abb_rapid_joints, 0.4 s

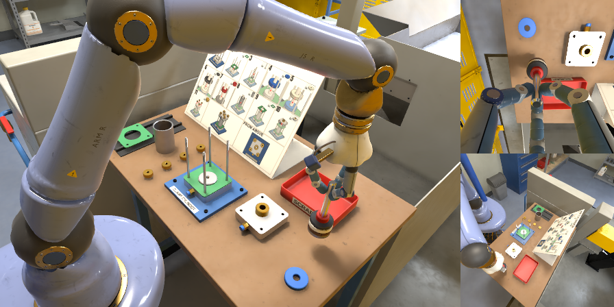R joints 25 22 -7 89 3 69 -87, 472 -240 188, 0 0 -100, 58 81 0, 8, tips 0 -13 145, 11 6 145, -10 5 144. Torso joints 514. Base. Camera 1 -407 646, 57 52 -64, 69 -72 3
MoveAbsJ [25.4,22.5,-6.6,88.6,2.8,69.2,-86.7], vmax, fine, tool0;
g_MoveTo 8.3;
Set_thumb [0.0,-13.2,145.3];
Set_index [10.5,5.7,145.3];
Set_middle [-9.9,5.3,144.5];
Set_torso [513.7];
Set_base [0.0,0.0,0.0];

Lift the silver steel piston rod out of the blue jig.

MoveAbsJ [25.4,23.8,-6.4,91.9,2.9,64.5,-86.7], vmax, fine, tool0;
g_MoveTo 0.0;
Set_thumb [1.0,-0.2,138.3];
Set_index [-3.9,-4.7,135.3];
Set_middle [2.1,-1.6,136.5];
